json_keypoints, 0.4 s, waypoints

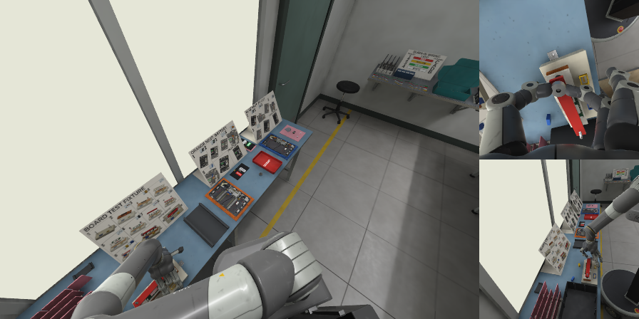R 258 410 92, 0 1 -100, -98 -18 0, 19, tips 0 -23 157, 30 94 176, 0 19 160, -30 94 177. Base. Camera 14 134 1061, 62 -19 -76, -29 -96 0
{"arm": {"points": [257.9, 408.5, 211.5, 277.1, 413.1, 91.5, 238.5, 406.2, 91.5], "thumb": [0.0, -23.5, 157.2], "index": [30.3, 94.3, 176.4], "middle": [0.0, 19.0, 159.8], "ring": [-30.3, 94.5, 176.6]}, "base": [0.0, 0.0, 0.000]}

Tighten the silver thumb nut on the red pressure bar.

{"arm": {"points": [260.1, 408.1, 212.1, 279.7, 420.6, 92.1, 240.1, 396.2, 92.1], "thumb": [0.0, -28.2, 156.6], "index": [30.3, 95.0, 176.5], "middle": [0.0, 22.5, 159.7], "ring": [-30.3, 95.0, 175.8]}}
